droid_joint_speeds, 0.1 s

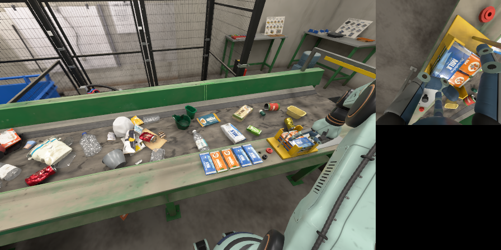R joints 57 38 78 7 61 -61, 313 -491 97, 0 1 -100, 100 1 0, 117, tips 0 26 95, 75 43 144, -75 44 144. Torso joints 286. Base. Camera 51 192 639, 69 -16 -71, -22 -97 0

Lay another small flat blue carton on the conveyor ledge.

[-0.02, 0.10, 0.05, 0.01, -0.15, 0.00, 0.18, 0.000, 0.000, 0.000, 0.000, 0.000, 0.000, 0.000, 0.000, 0.000, 0.000, 0.000, 0.000, 0.00]
